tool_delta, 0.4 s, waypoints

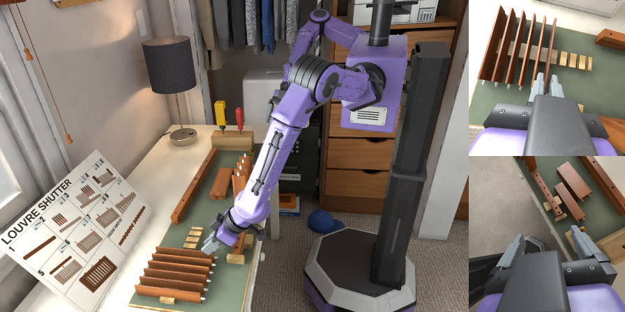R 135 544 1180, -33 77 -55, -85 1 52, 94. L -131 673 657, -64 76 13, 20 0 98, 15. Base. Camera 746, -4 50 86, 100 9 0

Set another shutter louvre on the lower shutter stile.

R500500500 L473499531500499500500 B500500500
